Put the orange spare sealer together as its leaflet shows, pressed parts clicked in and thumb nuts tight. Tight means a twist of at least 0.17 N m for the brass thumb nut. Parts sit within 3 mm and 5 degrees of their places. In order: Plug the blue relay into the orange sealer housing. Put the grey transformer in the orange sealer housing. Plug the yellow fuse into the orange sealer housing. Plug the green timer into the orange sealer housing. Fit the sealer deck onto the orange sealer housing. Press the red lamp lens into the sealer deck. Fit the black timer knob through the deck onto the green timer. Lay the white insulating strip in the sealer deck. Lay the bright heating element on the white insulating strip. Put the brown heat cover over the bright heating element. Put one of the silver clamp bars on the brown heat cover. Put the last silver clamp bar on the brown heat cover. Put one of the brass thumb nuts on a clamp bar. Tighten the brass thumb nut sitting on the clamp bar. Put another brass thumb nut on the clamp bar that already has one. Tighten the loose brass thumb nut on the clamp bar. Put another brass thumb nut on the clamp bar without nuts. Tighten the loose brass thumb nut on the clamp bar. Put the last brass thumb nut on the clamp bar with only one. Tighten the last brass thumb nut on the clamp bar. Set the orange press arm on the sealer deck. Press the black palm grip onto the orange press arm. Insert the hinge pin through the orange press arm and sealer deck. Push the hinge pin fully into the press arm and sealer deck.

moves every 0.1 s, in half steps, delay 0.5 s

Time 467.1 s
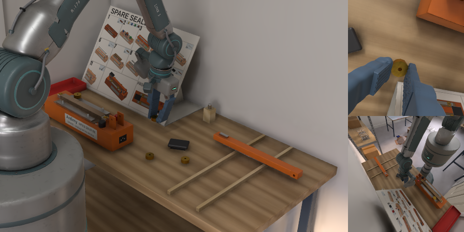C528 R486703642490599511428485568021e459560589

R414492512
R424506510
R438514503
R460516499
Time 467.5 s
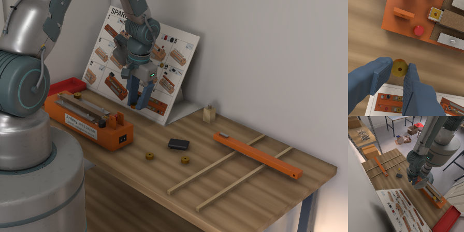C528 R469695644490599511428485568021e448553589

R479512497
R493506496
hold
hold
